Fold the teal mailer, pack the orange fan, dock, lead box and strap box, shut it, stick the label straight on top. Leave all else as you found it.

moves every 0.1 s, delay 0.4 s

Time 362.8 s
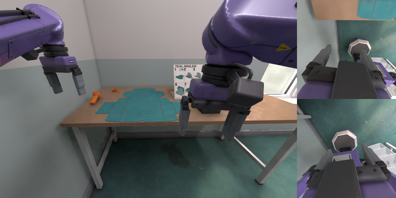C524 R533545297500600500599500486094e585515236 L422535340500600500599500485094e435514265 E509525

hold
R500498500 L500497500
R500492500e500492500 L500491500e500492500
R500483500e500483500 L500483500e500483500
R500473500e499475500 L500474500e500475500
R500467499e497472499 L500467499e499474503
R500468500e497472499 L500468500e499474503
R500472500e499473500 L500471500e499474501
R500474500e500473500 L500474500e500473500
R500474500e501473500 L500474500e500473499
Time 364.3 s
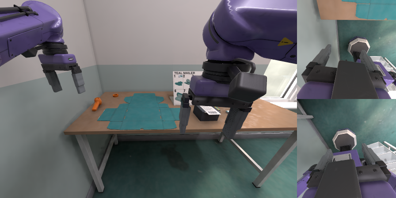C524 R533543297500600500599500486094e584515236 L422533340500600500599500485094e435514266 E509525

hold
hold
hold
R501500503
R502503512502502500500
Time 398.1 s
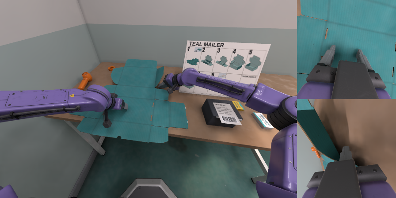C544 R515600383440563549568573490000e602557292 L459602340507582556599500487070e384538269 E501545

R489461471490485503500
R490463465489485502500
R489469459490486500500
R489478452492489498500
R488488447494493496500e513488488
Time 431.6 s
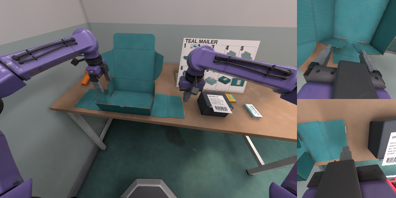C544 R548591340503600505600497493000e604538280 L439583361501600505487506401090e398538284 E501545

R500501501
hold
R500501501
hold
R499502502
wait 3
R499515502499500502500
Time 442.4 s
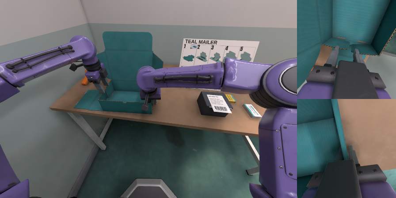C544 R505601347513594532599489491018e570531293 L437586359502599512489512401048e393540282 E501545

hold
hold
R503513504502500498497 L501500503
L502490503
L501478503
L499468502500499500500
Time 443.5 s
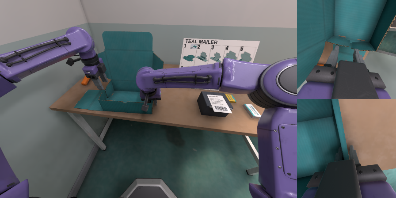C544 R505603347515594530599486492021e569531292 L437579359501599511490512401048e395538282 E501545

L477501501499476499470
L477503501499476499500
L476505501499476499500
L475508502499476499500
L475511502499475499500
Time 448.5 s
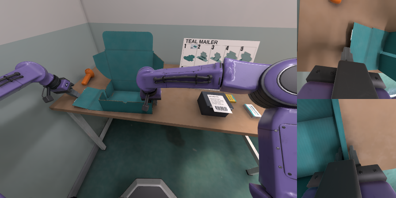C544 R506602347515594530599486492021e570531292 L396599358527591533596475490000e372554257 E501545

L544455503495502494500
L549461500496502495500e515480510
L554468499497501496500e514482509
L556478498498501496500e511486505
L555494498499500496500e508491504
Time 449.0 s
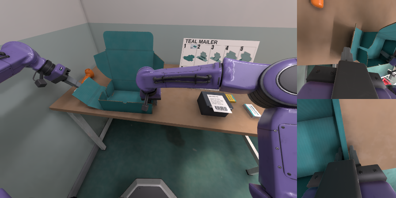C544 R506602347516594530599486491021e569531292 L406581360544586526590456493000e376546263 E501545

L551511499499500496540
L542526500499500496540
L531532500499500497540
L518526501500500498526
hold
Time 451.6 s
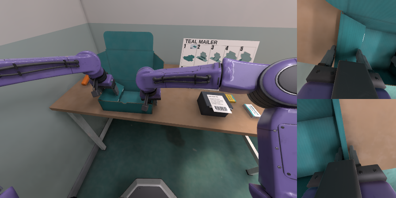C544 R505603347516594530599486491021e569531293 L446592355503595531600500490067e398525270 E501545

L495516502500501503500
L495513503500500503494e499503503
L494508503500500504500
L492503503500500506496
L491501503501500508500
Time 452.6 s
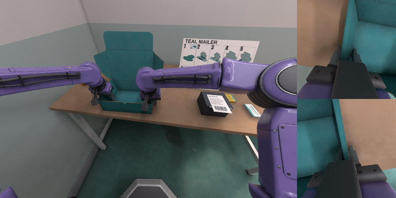C544 R505603347516594530599486491021e568531293 L441600354498594533599506490037e396526270 E501545

L496507504500500505490
L498508503500499504490
L498511503
L497515503
L496518503500500504500
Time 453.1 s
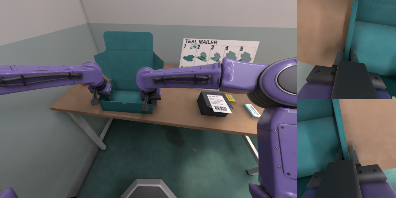C544 R506603347516594530599486491021e569531293 L439599354490593534598514490021e398524270 E501545

L496520504
L496521504
L495522504
L495521503499499505509
L496520503
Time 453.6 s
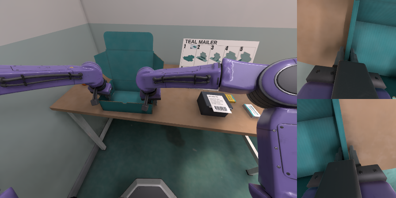C544 R505603347516594530599486491021e568531293 L438600354491593535599513490019e398524270 E501545

L497516504499500504500
hold
hold
hold
hold
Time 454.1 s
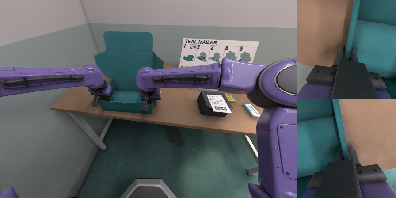C544 R505603347516594530599486491021e568531293 L438602354490593535599514490022e398524271 E501545

R502508504502499498511 L498509504500500502514
R502505504 L498506504500500502511e501501502
R502504504 L498505504e501501502
R501501504502499498500 L498502505e500500501
R501488504 L499488504e501497497
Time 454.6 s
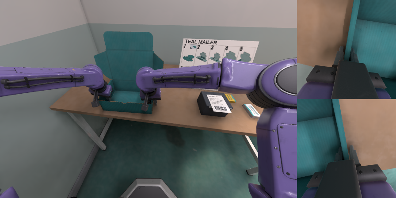C544 R505603347516594530599486491021e568531293 L438602354490593534599514490021e398524271 E501545

R501471503 L499471504e501493492
R501451502 L501450503e502490486
R504438498 L504436499e504487485
R518441495499500501500 L513432499503502498500
R535452492497500502500e530488481 L524436501505503496500
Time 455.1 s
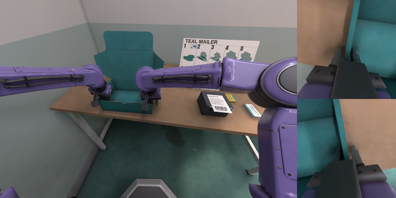C544 R506602347517594531598484492032e568530292 L437602354489594534598515490032e398524270 E501545

R552470490495501503500e546495481 L538442502508506493500
R562483487494501503538e555502480 L549447502511507491540e506494495
R567491486493501503500e558507479 L555450501512508490540e502499501
R568495485493501503500e557512477 L554454502513508490540e501502506
R568496485493501503500e554515475 L547460502511507491516e503501506
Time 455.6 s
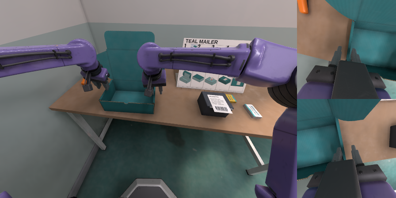C544 R511580346517594530599485492032e573523284 L441578354491593537598514489032e401519264 E501545

R569496485493501504500e550517473 L538468501509506492500
R569496485492501504500e546519472 L524480500
R569495485492500504500e542521472 L511490500503502497500
R568496485493500503500e538522472
R568496485493500503500e534522473
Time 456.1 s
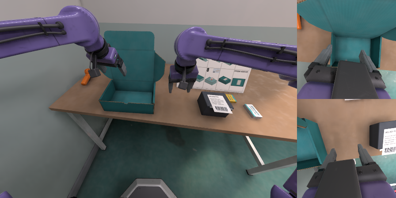C544 R537574340512597522599490493070e596526275 L462557355507586551598504480089e402518264 E501545

R568495485493501503500e529522474 L500501500
R569495485493501503500e525522476
R568495486493501503500e521521478
R566495486493501503500e517518480
R558496488494501502500e512513485
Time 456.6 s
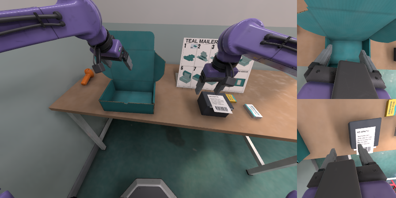C544 R566572334506599513600495493070e614535263 L468551355513582555597500477089e403518264 E501545

R547497490495501501500e508509489
R529499494e505506494
R514500497498500500500
hold
hold
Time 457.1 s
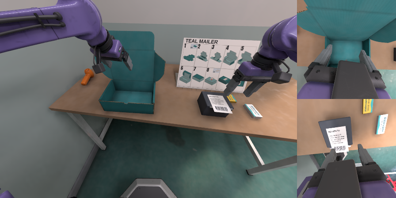C544 R594569328500600504600500492070e623543253 L468551355513582555597500477089e403518264 E501545

hold
hold
hold
R500500499 L500499499
R500499499 L499499498
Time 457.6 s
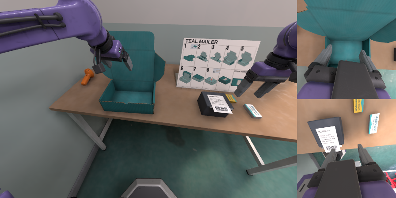C544 R601569327500600501600500492070e625545252 L468552355513582555597500477089e403518264 E501545

L499498497
L499499498
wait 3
R500497500 L500497500
R500492500e500492500 L500492500e500492500
R500485500e500484500 L500485500e500484500
R500477499e500477500 L500477500e500476500
R500472499e499472500 L500472499e501473500
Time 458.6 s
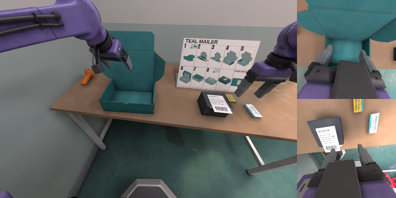C544 R601569327500600501600500492070e625545252 L467551354513582555597500477089e403518263 E501545

R500467499e498469500 L500467499e502472499
R500469500e498470501 L500469500e501473500
R500471500e499472501 L500471500e501473500
R500473500e500474501 L500474500e500474500
R500473500e500473501 L500473500e500473500
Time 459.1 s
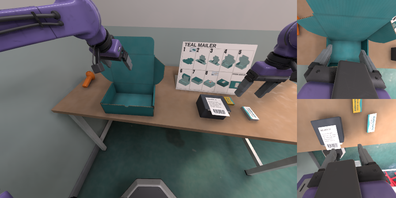C544 R601568326500600501600500492070e625545252 L467551354513582555597500477089e403517263 E501545

R500473500e500473500 L500473500e500473500
R500474500e500473500 L500474500e500473500
R499474500e500473500 L500474500e500473500
R500473500e500473500 L500474500e500473500
R500473500e500473500 L500473500e500473500
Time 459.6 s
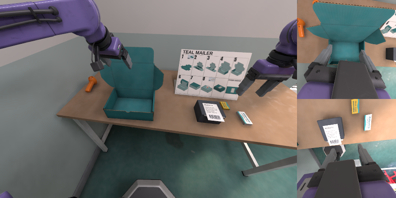C544 R601567326500600501600500492070e624544252 L467549354513582555597500477089e403517263 E501545

R500473500e500474500 L500474500e500473500
R500473500e500474500 L500473500e500473500
R500474500e500474500 L500474500e500473500
R500474500e500474500 L500473500e499474500
R500474500e500473500 L500474500e500474500
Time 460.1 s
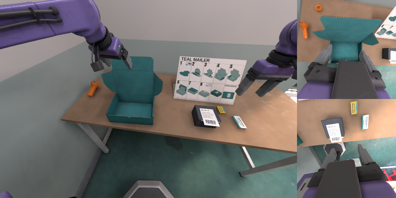C544 R601567327500600501600500492070e624544252 L467549354513582555597500477089e403517263 E501545

R500475499e500475500 L499475500e499474500
R500479500e502478500 L499480500e498475500
R500486500e502485500 L500486500e498482500
hold
L500498500
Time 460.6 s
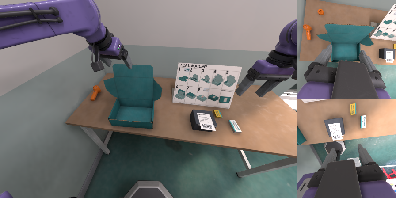C544 R601567327500600501600500492070e624544252 L468549354513582555597500477089e403517263 E501545

R499500500
hold
hold
hold
hold
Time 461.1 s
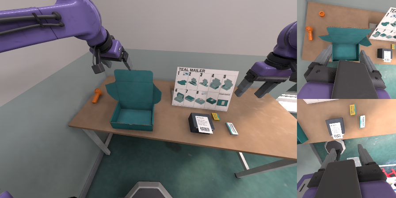C544 R601569327500600501600500492070e625545252 L467551354513582555597500477089e403517264 E501545

B500500506
B500500519
B500500536
R498499501 L497500500 B500500551
B500500562
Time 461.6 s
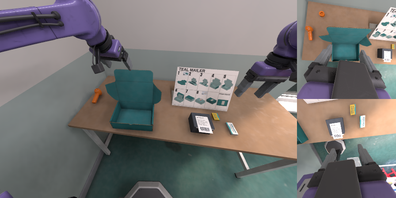C544 R601569327500600501600500492070e625545252 L467551354513582555597500477089e403517263 E501545

R498499501 B500500571
B500500577
R499500500 L499499499 B500500578
B500500575
B500500568
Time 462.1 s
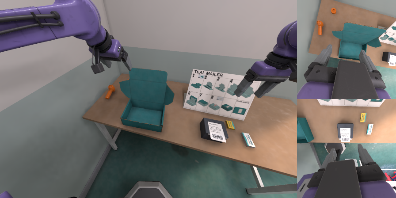C544 R601569327500600501600500492070e625545249 L467551354513582555597500477089e404517266 E501545

B500500558
R501500499 L502500499 B500500544
R502500499 B500500529
L503500500 B501500513
R503500498 L503499500 B508500503
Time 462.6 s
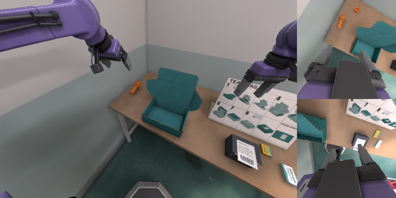C544 R601569327500600501600500492070e625545249 L467551354513582555597500477089e404518265 E501545

B521500499
B536500499
B549500500
L499504507 B559500500
B564500500
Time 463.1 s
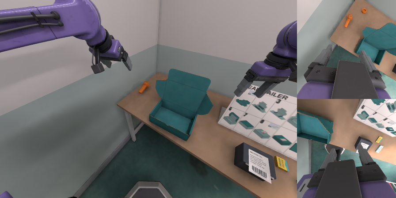C544 R601568327500600501600500492070e625545252 L467551354513582555597500477089e403518263 E501545

B564500500
B560500500
B553500500
B541500500
B527500500
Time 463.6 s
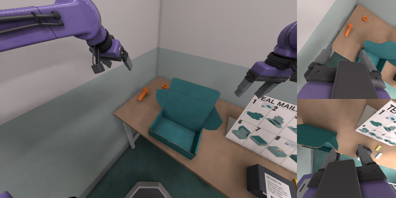C544 R601569326500600501600500492070e625545248 L467551354513582555597500477089e403517260 E501545

B511500499
B502500492
B499500479
B500500462
R502501502 L502501503 B500500448
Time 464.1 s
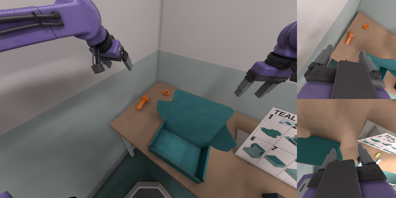C545 R601569326500600500600500492070e625545249 L467552354513583555597500477089e403517261 E501545

B500500437
R502500499 L503500500 B500500429
B499500423
B499500420
B500500421
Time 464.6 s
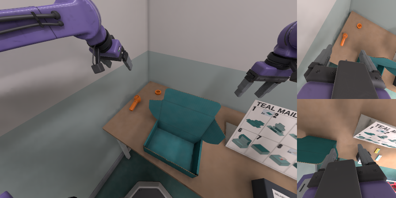C544 R601569326500600501600500492070e624545254 L468551354513582555597500477089e402517261 E501545

R500500500 L500500501 B500500424
B500500430
B500500439
B500500451
R499499500 L498500499 B500500465
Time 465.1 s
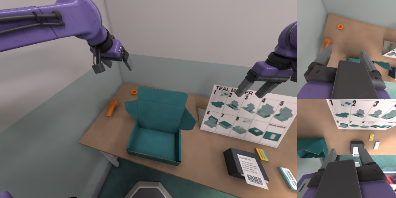C544 R601569326500600501600500492070e624545255 L468551354513582555597500477089e402517261 E501545

R498500501 B500500480
L497500500
R497500502 L497500500
hold
hold
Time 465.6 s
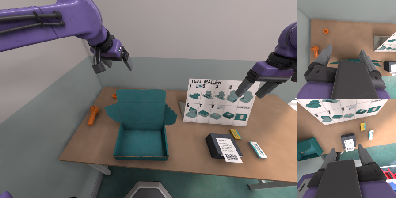C544 R601569326500600501600500492070e624545252 L468551354513582555597500477089e403517263 E501545

hold
hold
hold
hold
R507514499499500500500 L491511508500499500500
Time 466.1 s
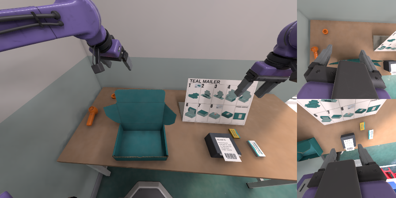C544 R601569327500600501600500492070e625545252 L467551354513582555597500477089e403517263 E501545

R516529499498500500500 L483524516500497500500
R525546498496500500500 L473538525500495500500
R530555499495499500500 L469544531500494500500
R531560498495499501500 L466548533500494500500e489517516
R532561498495499501500 L464548533500494500500e489519518
R532560497495500500500 L463549533500493500500e490520519
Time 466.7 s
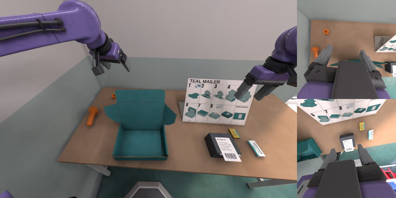C544 R604574327500600500600500492070e626547252 L464555357512582555598500478089e402518264 E501545

R532560497495500500500 L464549533500493500500
R532560498495500500500 L465549534500493500500
R532560498495499500500 L467550534500494500500
R533560498496499500500 L469551535500494500500
R532558497496499500500 L473552536501494500500e505523526
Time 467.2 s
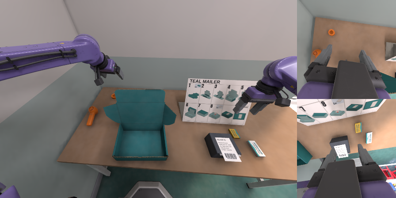C544 R617599326499600492600500493070e630560249 L450575371507583556599500487089e398525271 E501545

R528551498497500500500 L476553537501493500500e509525529
R522540499497500500500 L480553537501493500500e512528531
R513524500 L481554537500493500500
R506511500 L482554537500494500500
L482554537501494500500
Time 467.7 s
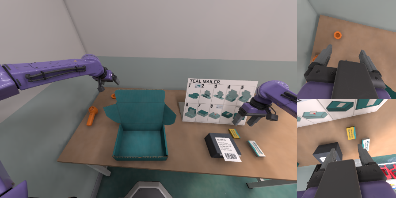C544 R631624325498599485600501494070e632567249 L437597385502583556600500496089e398533280 E501545

L483552536501494500500
L485546532501494500500
L488536526501495500500
L493522516
hold
